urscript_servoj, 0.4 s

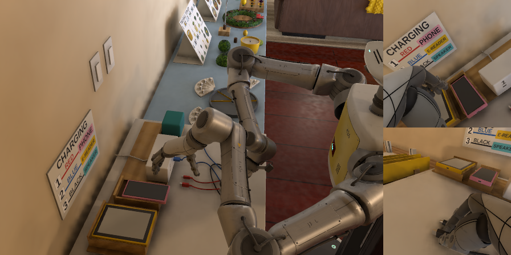R joints 91 31 -95 122 -146 57 -55, 441 110 815, -12 42 -90, 96 28 0, 0, tips 19 51 133, 19 70 135, 7 47 77, -11 43 68. L joints 69 56 -50 125 59 -95 75, 626 154 1015, -3 -3 -100, -100 3 3, 104, tips 9 10 133, 25 -112 135, 7 -113 135, -11 -113 131. Torso joints 630. Base. Camera 461 921 1805, 12 -77 -63, -98 -17 2
servoj([1.5820, 0.5394, -1.6579, 2.1358, -2.5529, 1.0004, -0.9546]) # right
rq_move(255) # right
set_thumb([0.019, 0.051, 0.133]) # right
set_index([0.019, 0.070, 0.135]) # right
set_middle([0.007, 0.047, 0.077]) # right
set_ring([-0.011, 0.043, 0.068]) # right
servoj([1.2022, 0.9754, -0.8710, 2.1814, 1.0284, -1.6499, 1.3100]) # left
rq_move(0) # left
set_thumb([0.009, 0.010, 0.133]) # left
set_index([0.025, -0.112, 0.135]) # left
set_middle([0.007, -0.113, 0.135]) # left
set_ring([-0.011, -0.113, 0.131]) # left
set_torso([0.630])
set_base([0.000, 0.000, 0.0000])

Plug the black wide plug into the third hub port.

servoj([1.6022, 0.5479, -1.6467, 2.1422, -2.5203, 0.9998, -0.9577]) # right
set_thumb([0.022, 0.076, 0.121]) # right
set_index([0.021, 0.043, 0.125]) # right
set_middle([0.007, 0.047, 0.072]) # right
set_ring([-0.011, 0.044, 0.063]) # right
servoj([1.2010, 0.9731, -0.8576, 2.1763, 1.0572, -1.6388, 1.2994]) # left
set_base([0.000, 0.000, 0.0001])
